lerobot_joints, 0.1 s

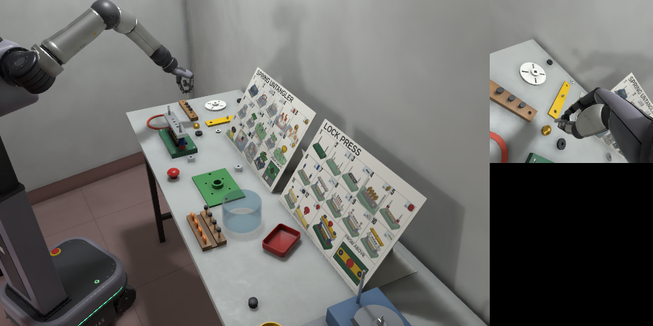R joints 122 13 10 81 98 34 -79, 619 -242 154, 0 0 -100, 74 -67 0, 3, tips 13 28 105, 13 50 105, 6 37 56, -8 34 50. Torso joints 809. Base. Camera -525 -1378 887, 66 49 -57, 59 -81 -2
{"j1.pos": 121.9, "j2.pos": 13.3, "j3.pos": 10.4, "j4.pos": 80.6, "j5.pos": 98.3, "j6.pos": 34.4, "j7.pos": -79.5, "grip.pos": 4, "thumb_x.pos": 12.7, "thumb_y.pos": 27.7, "thumb_z.pos": 104.6, "index_x.pos": 13.3, "index_y.pos": 50.1, "index_z.pos": 105.4, "middle_x.pos": 5.6, "middle_y.pos": 36.6, "middle_z.pos": 56.2, "ring_x.pos": -8.3, "ring_y.pos": 34.5, "ring_z.pos": 50.2, "t1.pos": 809.5, "forward.pos": 0.0, "left.pos": 0.0, "turn_left.pos": 0.0}

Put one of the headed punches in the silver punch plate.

{"j1.pos": 133.9, "j2.pos": 15.0, "j3.pos": 0.8, "j4.pos": 102.1, "j5.pos": 79.3, "j6.pos": 23.6, "j7.pos": -63.8, "grip.pos": 0, "thumb_x.pos": 13.6, "thumb_y.pos": 34.1, "thumb_z.pos": 102.6, "index_x.pos": 14.2, "index_y.pos": 44.1, "index_z.pos": 103.7, "middle_x.pos": 5.5, "middle_y.pos": 36.5, "middle_z.pos": 56.7, "ring_x.pos": -8.3, "ring_y.pos": 34.5, "ring_z.pos": 50.2, "t1.pos": 810.7, "forward.pos": 0.0, "left.pos": 0.0, "turn_left.pos": 0.0}
